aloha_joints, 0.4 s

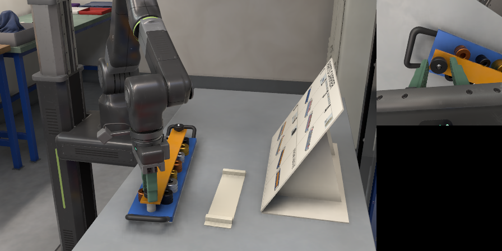R joints 55 46 72 0 62 -87, 332 -509 72, 0 0 -100, -52 85 0, 38. Torso joints 416. Base. Camera 629 -1321 584, -23 89 -38, 97 24 -1
[0.968, 0.809, 1.249, 0.006, 1.082, -1.519, 0.34, 0.416, 0.000, 0.000, 0.000]

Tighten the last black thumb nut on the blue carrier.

[0.966, 0.809, 1.249, 0.002, 1.082, -2.398, 0.34, 0.416, 0.000, 0.000, 0.000]
